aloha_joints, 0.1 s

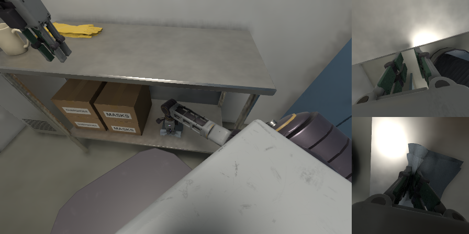R joints 14 27 -19 76 30 -84 -36, 539 -357 293, -1 0 -100, 71 -70 -1, 7. L joints 96 8 -66 63 -97 106 9, 655 -27 888, 11 -11 -99, -70 -71 0, 31. Torso joints 29. Camera 86 -48 1110, 50 -39 -77, -61 -79 0
[1.682, 0.144, -1.158, 1.098, -1.701, 1.848, 0.163, 0.27, 0.252, 0.469, -0.325, 1.321, 0.525, -1.459, -0.630, 0.06, 0.029]

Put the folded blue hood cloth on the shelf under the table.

[1.682, 0.143, -1.158, 1.097, -1.701, 1.848, 0.162, 0.27, 0.255, 0.466, -0.327, 1.308, 0.524, -1.450, -0.634, 0.06, 0.029]
